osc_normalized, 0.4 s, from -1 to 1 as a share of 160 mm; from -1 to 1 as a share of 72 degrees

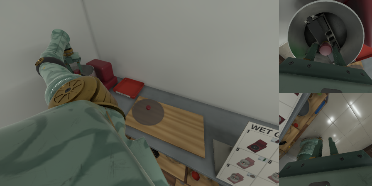R 498 -361 145, 0 0 -100, 10 -100 0, 22. L -26 815 242, 0 -1 -100, 100 -7 0, 50. Base. Head 64 43. Camera 110 75 599, 32 66 -68, 90 -44 0

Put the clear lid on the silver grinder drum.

[0.000, 0.000, 0.000, 0.000, 0.000, 0.000, 0.60, 0.060, -0.037, 0.315, 0.006, -0.002, -0.002, 0.09, 0.000, 0.000, 0.000, 0.000, 0.000]
